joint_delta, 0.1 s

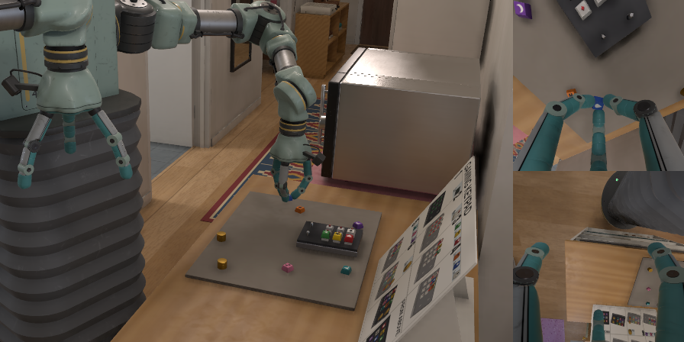R joints 109 39 -89 130 -106 111 145, 354 -143 319, 0 0 -100, 0 100 0, 142, tips 0 -82 147, 71 41 147, -71 41 147. L joints 75 83 -101 120 -128 81 -53, 327 434 76, -1 0 -100, 35 -94 0, 14, tips 0 16 146, 12 -7 147, -13 -7 146. Torso joints 502. Base. Camera 1136 -648 690, -59 71 -38, 76 65 4

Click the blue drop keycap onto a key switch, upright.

R500501501502501500501500 L521427509414523518628486t500497499i497503498m503502498 B500500500
